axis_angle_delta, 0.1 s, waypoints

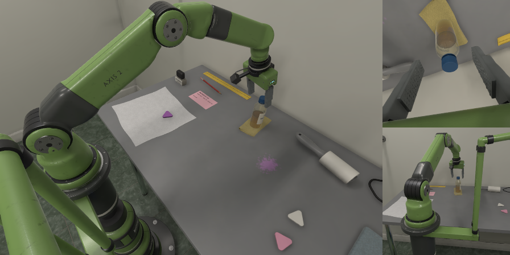R 604 -123 152, 29 -6 -96, 20 98 0, 76. Camera 51 -417 588, 44 54 -71, 78 -63 0

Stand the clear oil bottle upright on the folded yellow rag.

position: -6.5 1.5 4.0; rotation: -0.53 0.83 -0.14 0.5
